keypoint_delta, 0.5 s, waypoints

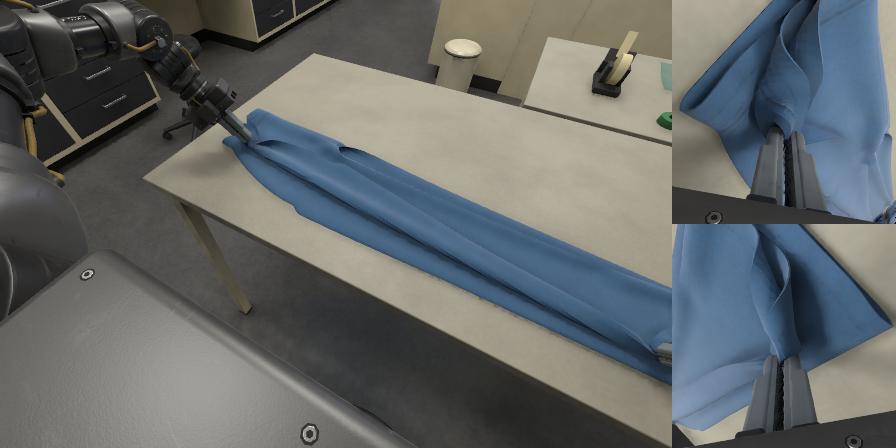R 468 451 120, -32 81 50, 30 58 -76, 3. L -220 454 626, 58 81 -4, 81 -58 12, 4. Base. Head 30 52. Camera 494, 0 79 62, 100 0 0

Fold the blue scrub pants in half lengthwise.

R499504497499504495497498503 L499502499497502498504497500 B500500500
